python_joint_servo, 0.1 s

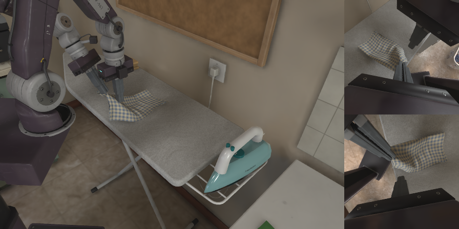R joints 33 14 133 -1 34 -78, 285 -338 1007, 0 -1 -100, 72 -70 1, 0. L joints -46 48 79 39 45 -89, 333 -268 1006, -16 -48 -87, -95 32 0, 2. Torso joints 722. Camera -498 -547 1554, 79 2 -62, 4 -100 2
right.servo_j([0.580, 0.236, 2.313, -0.012, 0.585, -1.367])
right.gripper.move(0.000)
left.servo_j([-0.811, 0.829, 1.386, 0.679, 0.783, -1.547])
left.gripper.move(0.002)
torso.move(0.722)

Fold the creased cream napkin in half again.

right.servo_j([0.571, 0.147, 2.311, -0.010, 0.683, -1.361])
right.gripper.move(0.001)
left.servo_j([-0.811, 0.761, 1.415, 0.652, 0.820, -1.510])
left.gripper.move(0.003)
